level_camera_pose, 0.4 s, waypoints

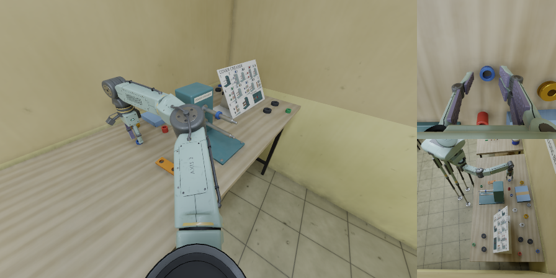R -353 437 533, 0 100 0, -72 0 69, 52. Base. Head -12 40. Camera 476, 0 64 76, 100 0 0
R412609383500600500428500569052 B500500500 E500500

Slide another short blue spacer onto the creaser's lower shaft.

R412612384500600500428500569049
